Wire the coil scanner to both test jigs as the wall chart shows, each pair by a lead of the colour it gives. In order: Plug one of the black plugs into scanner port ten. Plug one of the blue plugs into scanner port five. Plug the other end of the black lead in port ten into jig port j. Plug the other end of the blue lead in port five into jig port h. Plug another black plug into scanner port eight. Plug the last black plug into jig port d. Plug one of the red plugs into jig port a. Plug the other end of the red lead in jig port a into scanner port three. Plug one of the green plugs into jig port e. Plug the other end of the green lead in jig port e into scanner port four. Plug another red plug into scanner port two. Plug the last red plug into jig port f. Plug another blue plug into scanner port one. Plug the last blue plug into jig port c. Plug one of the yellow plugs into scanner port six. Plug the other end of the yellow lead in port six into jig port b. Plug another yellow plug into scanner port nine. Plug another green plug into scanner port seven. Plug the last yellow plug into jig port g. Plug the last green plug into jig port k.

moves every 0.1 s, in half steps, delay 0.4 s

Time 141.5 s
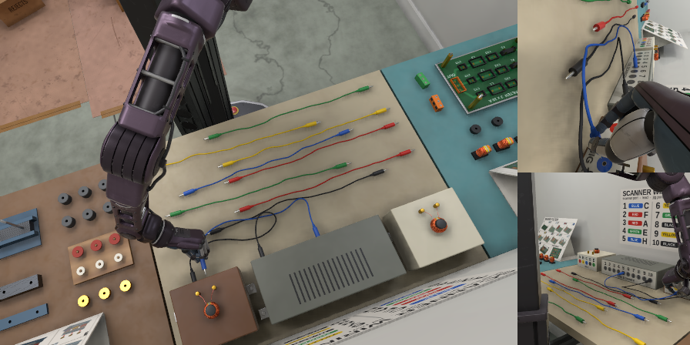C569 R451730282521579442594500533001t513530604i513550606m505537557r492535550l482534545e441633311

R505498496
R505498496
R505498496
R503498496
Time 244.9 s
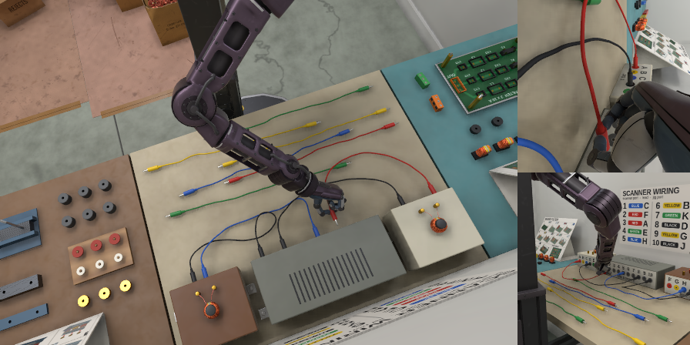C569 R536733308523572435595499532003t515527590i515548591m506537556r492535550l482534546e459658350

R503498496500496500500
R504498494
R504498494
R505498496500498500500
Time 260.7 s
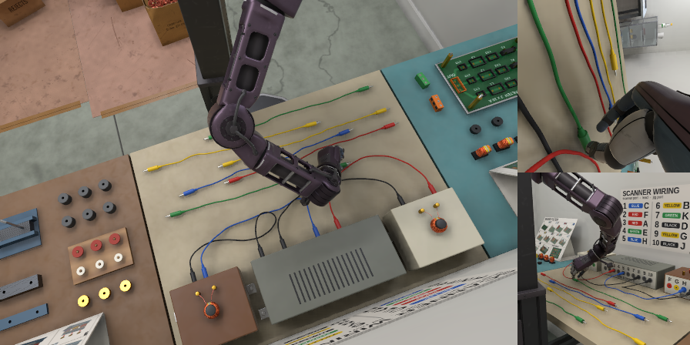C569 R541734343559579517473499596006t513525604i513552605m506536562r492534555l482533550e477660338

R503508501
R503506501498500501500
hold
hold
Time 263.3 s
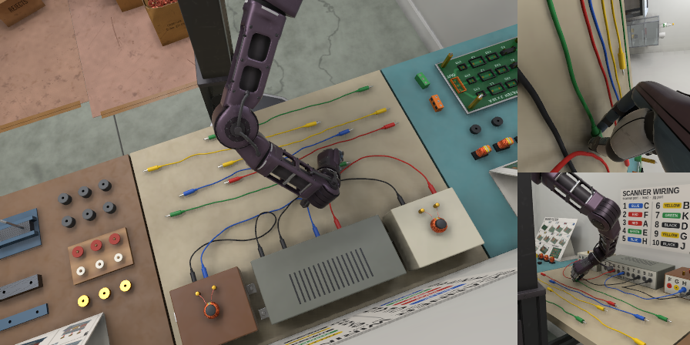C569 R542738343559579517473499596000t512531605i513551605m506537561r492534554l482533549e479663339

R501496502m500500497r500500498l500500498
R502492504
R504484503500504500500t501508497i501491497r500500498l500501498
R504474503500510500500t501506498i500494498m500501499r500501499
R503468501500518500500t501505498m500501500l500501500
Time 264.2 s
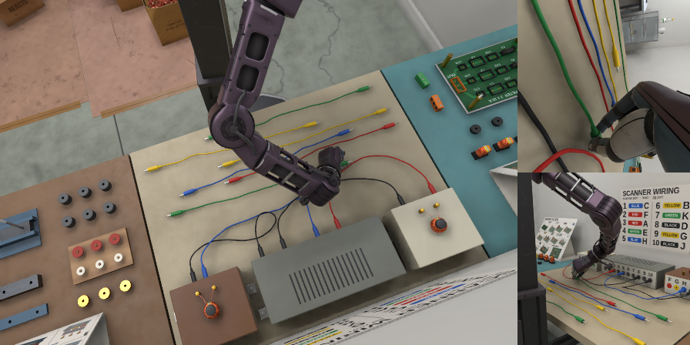C569 R542734343559579515477499597001t512530605i513550606m506537554r492534549l482534544e477661339

R514482496499532498500
R519490493500534500500
R521496492500534500500
R524500491500534500500
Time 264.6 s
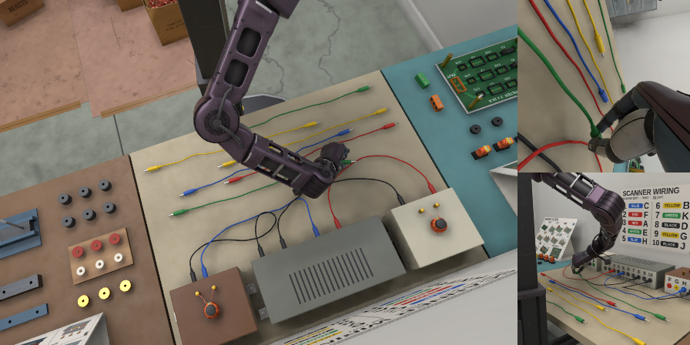C569 R543728342561579502498499600001t512530604i513550605m506537556r492535550l482534545e470658340

R525500493500534500500
R525500493500534500500
R524500491499534498500
R524500491498534501500e498506505
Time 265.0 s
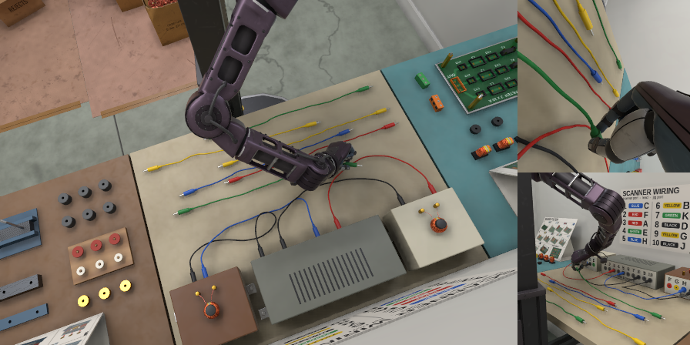C569 R547727340560579488520500598001t512530604i513550605m506536556r492535550l482534545e466657342

R524500491498534501500
R526500490500534500500
R524500491500532500500
R524502491500534500500e510500493
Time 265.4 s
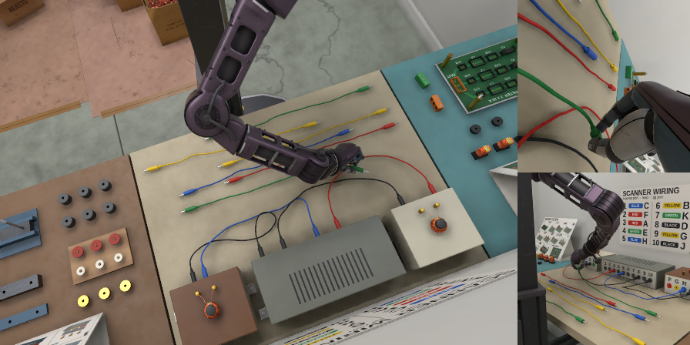C569 R551727338556579475541500591001t512530604i513550605m506536556r492535550l482534545e465658344

R524500491500534500500e507518510
R527500492499534498500
R527498492500532500500
R526500490498534501500
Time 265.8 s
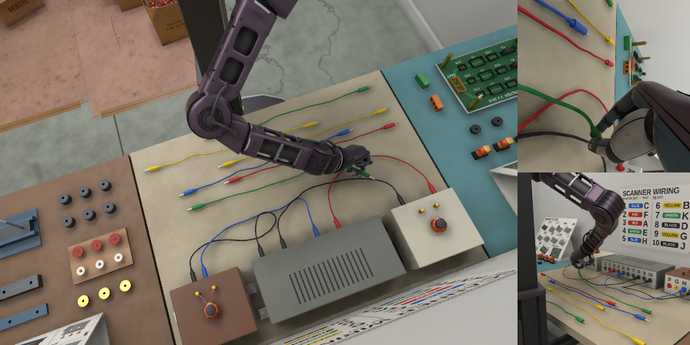C569 R556727335548579463561500580001t512530604i513550605m506536556r492535550l482534545e466658343

R524500489498534501500
R524504486498536501500
R527506483500534500500t501507498i501494498l500500501
R529510477500532500500t501506499i501495499m500500501e546552551
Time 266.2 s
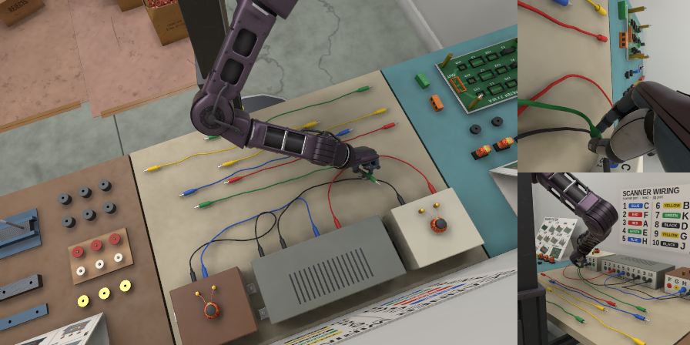C569 R560727333540579454576499564001t512530604i513550605m506536556r492535550l482534545e467664348

R527512474498528501500t501507498i501494498
R524512471498522501500t501508498m500501500
R518508474500516500500t502509498i501492498m500501499l500500499
R512506479500510500500t501508498i500493498m500501498r500501499
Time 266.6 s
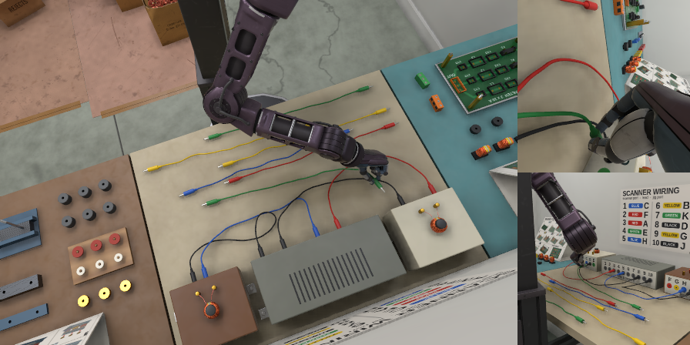C569 R565728329528579446589500545001t512530604i513550605m506536556r492535550l482534546e472679363

R509502482t501506499i500495499m500500499
R506500488t501505498r499500500
Rm500499501l501500501
Rr500499501
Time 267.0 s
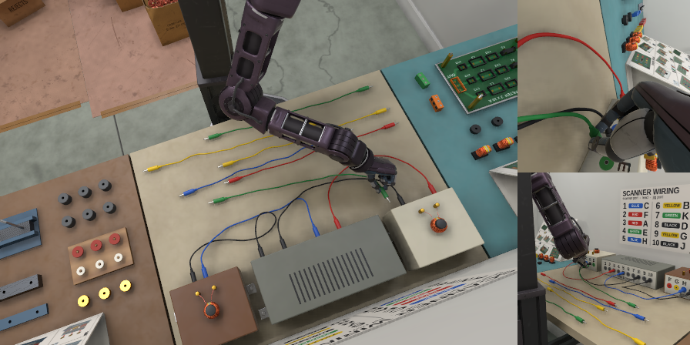C569 R569730324520579443595500533000t513531605i514550605m506537556r492535550l482534546e480685368

hold
hold
hold
hold
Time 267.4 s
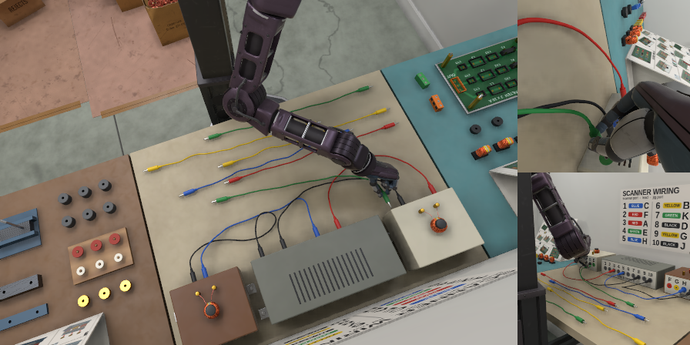C569 R570731322519579442595500531001t513530605i513550606m506537556r491535550l482534545e482685368

hold
hold
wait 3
R503500501
R504500500
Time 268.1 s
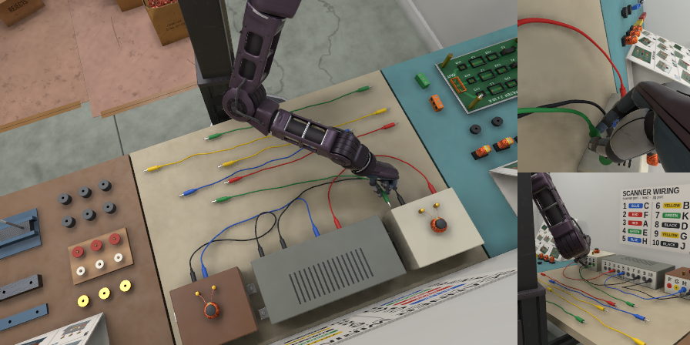C569 R570731322519579442595500531000t513531604i513550606m506536556r492535550l482534546e482685368

R508500498500502500500
R509500500500504500500
R509500500
R506498499
R505498496
hold
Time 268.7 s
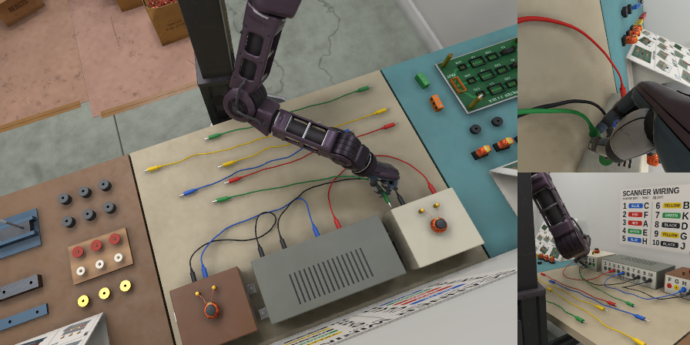C569 R570731321519579442595500531000t513531604i513550606m506536556r492535550l482534546e483685367

R503500496
R503500496e501496488
R504498494
R502498495
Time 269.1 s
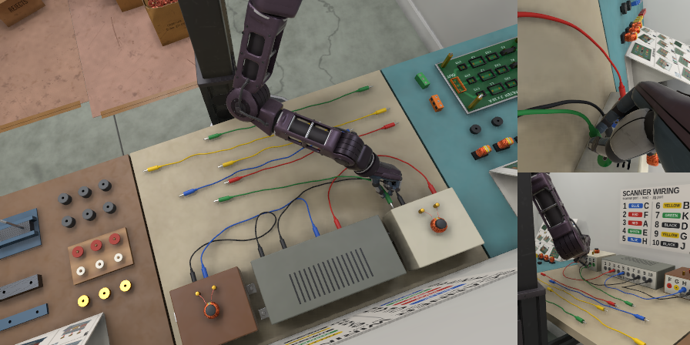C569 R572731321518579442596500530000t513531604i513550606m506536556r492535550l482534546e484686368

R503498496t500505499i501494498m500500501
R503500496
R503500496
R502500495
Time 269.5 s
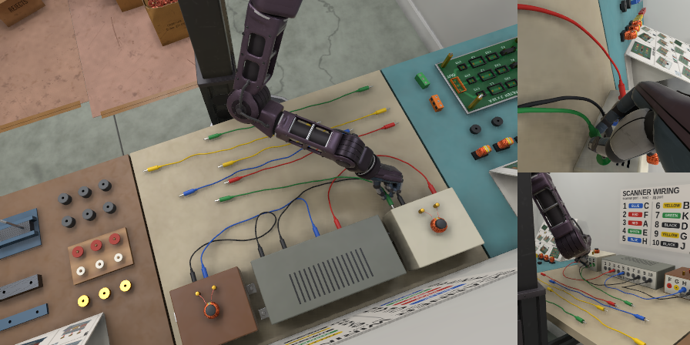C569 R572731319518579442596500530000t513531604i513550606m506536556r492535550l482534546e485686366

R502498495
R501500502
Rt499507498
hold
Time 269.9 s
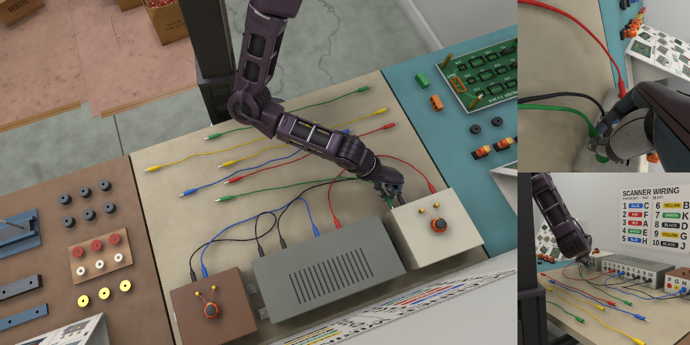C569 R572731318518579442596500530000t513530605i513550605m506536557r492535550l482534546e485685365

hold
hold
hold
hold
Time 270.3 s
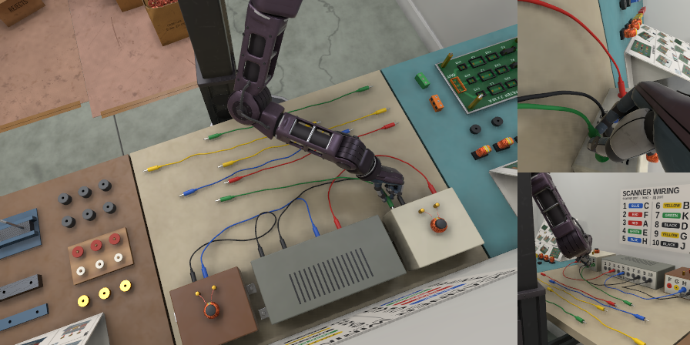C569 R572731318518579442596500530000t513530605i513550605m506536557r492535550l482534546e485685365

hold
R502500499
hold
R503498496t499506498
hold
Rt499507498i501494498
Rt499508498i501493498m500501499l500500499
Rt499509497i501492497m500501498r500501499
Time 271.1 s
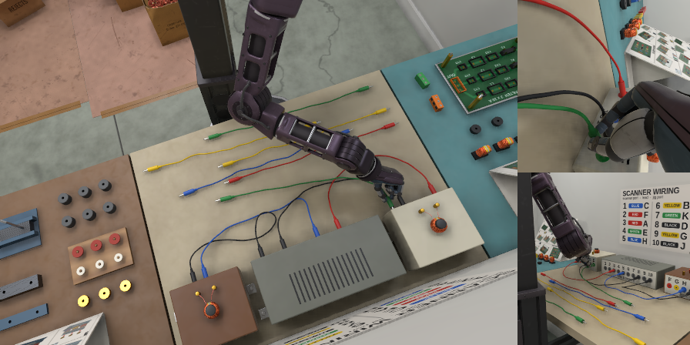C569 R572731318518579442596500530000t513530605i513550605m506536557r492535550l482534546e485685365

Ri501491497r500501498l500500498
R501500502t499510497m500500498
Rm500500498r500501498
Rm500500498l500501499
hold
R501500502
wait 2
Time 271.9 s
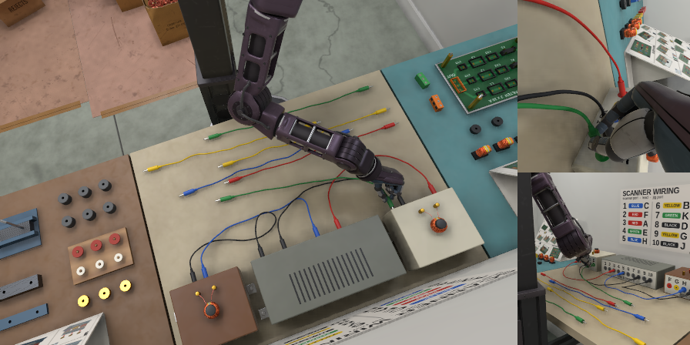C569 R572731318518579442596500530000t513531605i513549605m506537554r492536548l482534544e485685365

hold
Rt499508497i501492497m500500499
Rt500503499i501497499
Rt500499500i500501500m500500501
Rt500497500i500503500m500500501
Rt500496500i499504500
hold
Ri500501500
Rt500498500i500499500m500499503r500500502l500500502
Rm500498504r500498505l500500503
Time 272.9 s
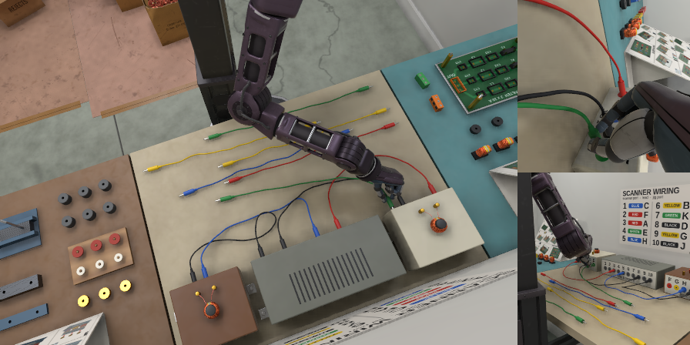C569 R572731318518579442596500529003t513529605i513552605m506538554r492536548l482535543e485685365

R500500504r500499503l500499503
R500502504m499500505r500497504l501497503
R497502508500498500500l501498503
R496502511r500499503
R496502511500498500500m500500502
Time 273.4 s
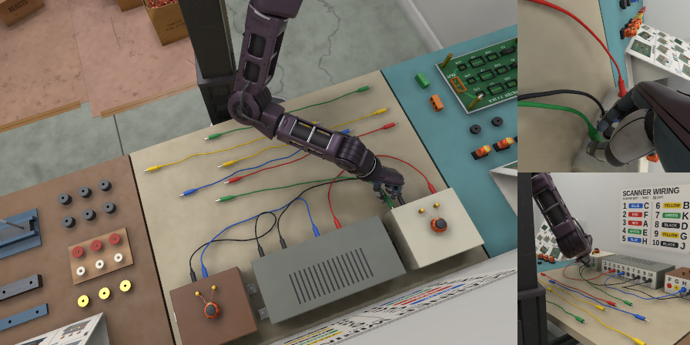C569 R572731318518579442596500530006t512526605i513553605m506536556r492536550l482535545e485685365

R496504511m500500502l500500501
R498502510500498500500r500501501l500500501
hold
hold
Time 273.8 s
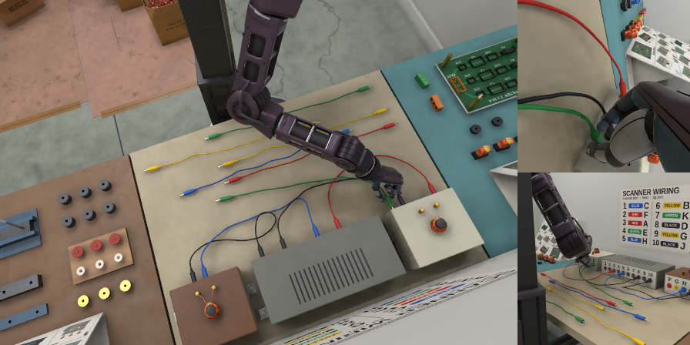C569 R572731319519579442595500530007t512525605i513553605m505536561r492533554l483533548e484685366

hold
R501500502t500506500i500495500
hold
Rt500506500
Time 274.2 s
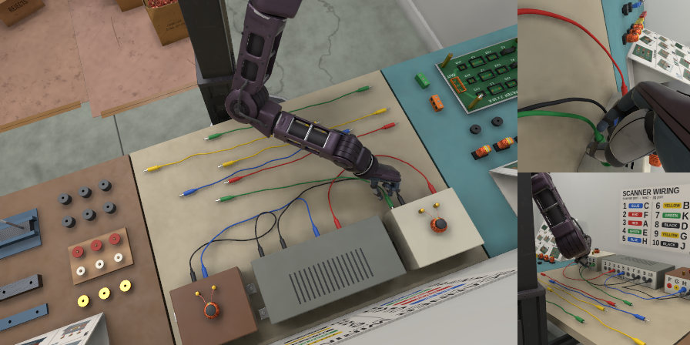C569 R571732320519579442595500531006t512525605i513553605m505536562r492534555l482533550e484685366

Rt500506500i501495500
Ri501495500
Rt500503499i500497499
Rt501508497i501493497m500500498r500500499l500500499
Rt501511496i501491496m500500497r500500497l500500498
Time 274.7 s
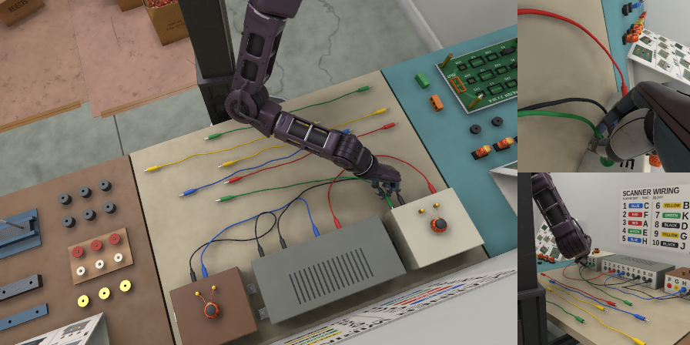C569 R571732320519579442595500531000t512530605i513549605m505536562r492534555l482533550e484685366

hold
R503500501t501511496i502490496m500500497l501500498
R504498498m500500497r500500498l501500498
R504496494t501511496r500500498
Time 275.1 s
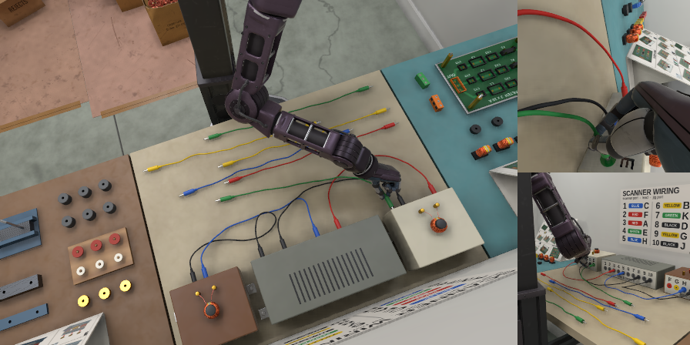C569 R571732321519579442595500531000t512531605i513547606m505536562r492534555l482533550e484685366

R505494491m500500497r500500498l500500498
R506496490t500512496i501489496r500500498l500500498
R506498490m500500497r499500498
R505500491r499500498l500501498
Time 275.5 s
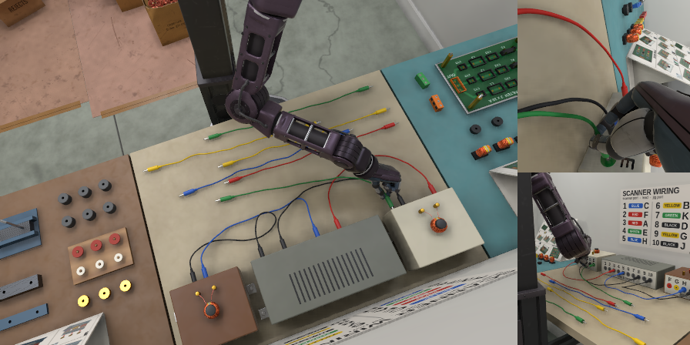C569 R571732320519579442595500531000t513533605i514547605m505536558r492534552l483533547e484685366

R504498489m500500498
R505498487
R506500484m500501499r500501499l500501499
R506500484
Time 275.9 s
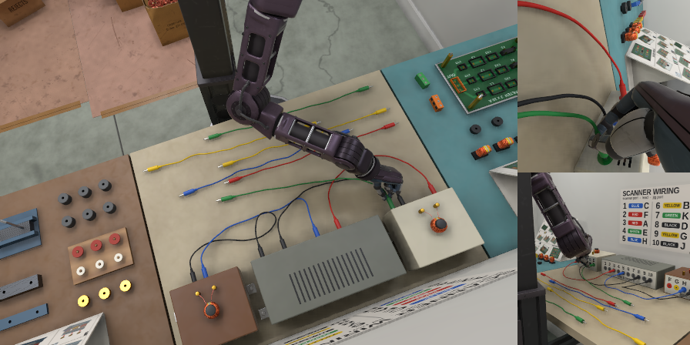C569 R572731319519580443595499531000t514533605i513547605m505536555r492534550l483533545e485685365

R506500484
R505498487
Rr500501499l500501500
hold
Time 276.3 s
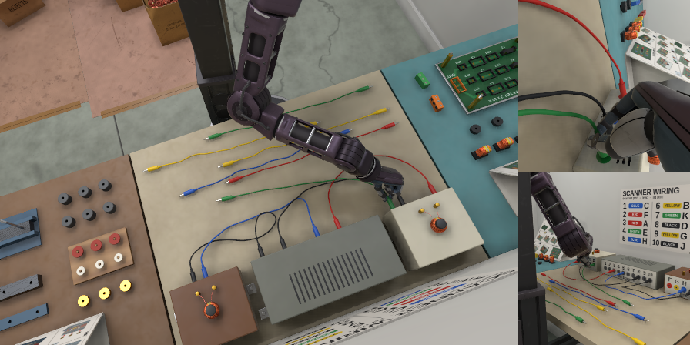C569 R573731318519580443595500531000t515532605i514547605m505537554r491534548l482534543e485685364

hold
R505500491
R504500494
R503500496
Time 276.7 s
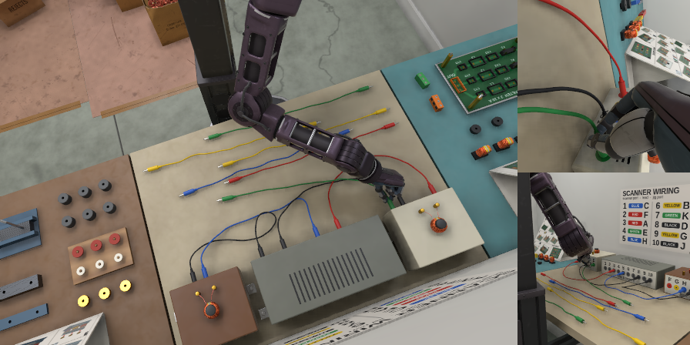C569 R573731317519580443595500532000t515532605i514546605m505537553r492536547l482535543e486684363

R501500497
R500500500
R501500502
R501500502
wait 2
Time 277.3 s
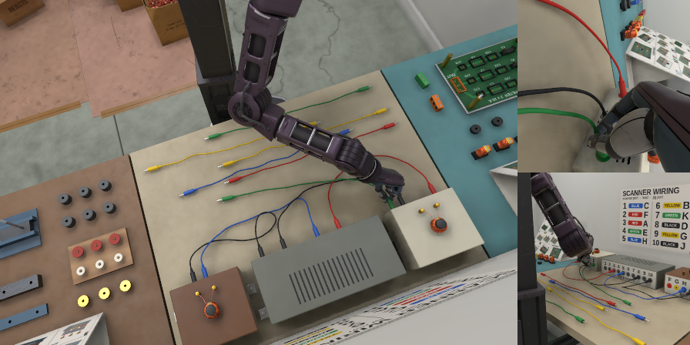C569 R573731318519580443595499531000t515532605i514546605m505537553r492536547l482535543e485685364

R501500502
R499500503
R500500504
R500500504
R501500506
R499500507
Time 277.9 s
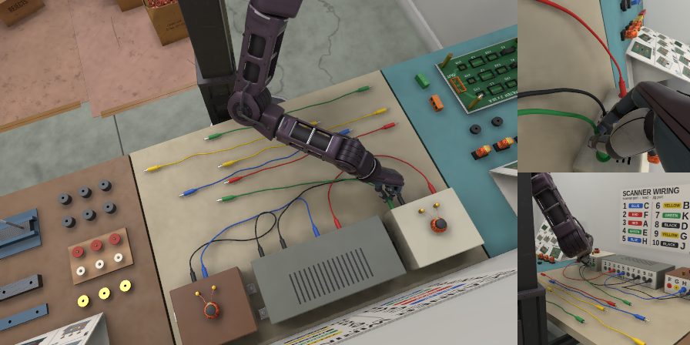C569 R573731318519579442595500531000t514532605i514546605m505537553r492536547l482535543e485685364

hold
hold
hold
hold
R502498504t502510497i502491497r500500501
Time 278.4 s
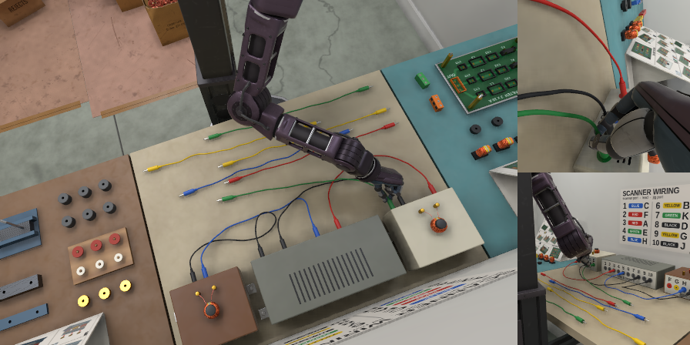C569 R572731318519579442595500531000t512533605i514547605m505537553r492536547l482535543e485685365

Rt501503498i500497498m500500503r500500503l500500502
Rt501495500i499504500m500499504r500498507l501497504
Rt501493500i499507500m500499508l501498506
Rt501493500i499507500r500499503
Rr500500502l500500503
Rt500498500i500502500m500500502r500500502
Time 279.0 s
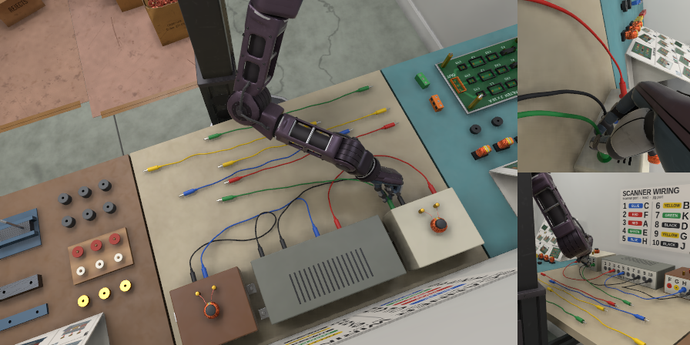C569 R572731318519579442595500531000t512532605i514547605m505537555r492535549l482535544e485685365

hold
R499496503
R498488505
R496478511
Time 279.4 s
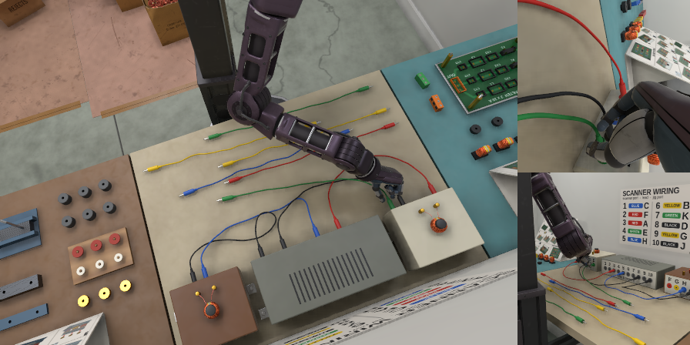C569 R572731319519579442595500531007t513525604i513554605m505536562r492534554l482533549e485685365

R492470517
R485464525
R478458533
R473456537
R472460535e467494520
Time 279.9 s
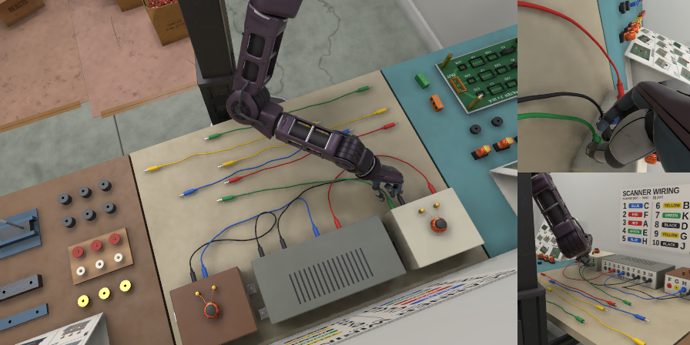C569 R572729319519579442595500531008t513525605i513554605m505536562r492534555l482533550e484685366

R477466531
R482474526
R485480520
R490484516
